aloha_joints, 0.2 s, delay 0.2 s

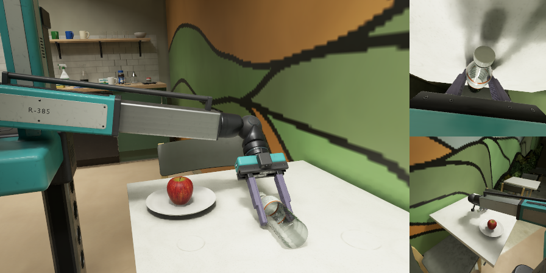R joints -88 80 240 -47 -85 100, 269 732 751, 73 -6 -68, 8 100 0, 57. Torso joints 547. Camera 883 392 1118, -94 26 -23, 27 96 -4
[-1.540, 1.394, 0.240, -0.824, -1.486, 1.737, 0.45, 0.547]

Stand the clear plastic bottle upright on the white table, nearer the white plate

[-1.533, 1.424, 0.221, -0.810, -1.456, 1.742, 0.42, 0.547]
